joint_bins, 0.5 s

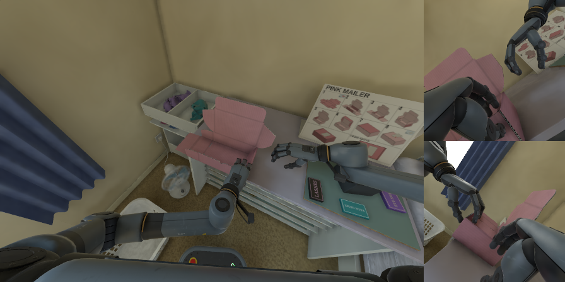R joints 35 95 -74 103 -4 40 63, 476 -272 855, 14 35 -93, 36 85 38, 46, tips 16 16 123, 26 78 125, 6 78 125, -15 78 121. L joints 21 26 -78 108 -51 -59 88, 432 -115 827, 57 -27 -77, -71 29 -64, 26, tips 19 -33 124, 26 -78 125, 6 -72 124, -15 -73 121. Torso joints 609. Base. Head 3 48. Camera 124 6 1363, 67 3 -74, 5 -100 0

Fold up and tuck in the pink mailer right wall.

126 133 132 141 125 115 132 124 128 128 128 128 128 128 128 128 128 128 128 128 128 127 128 128 128 128 127 28 128 128 128 128 128 128 128 128 128 128 128 128 128 128 128 128 128 128
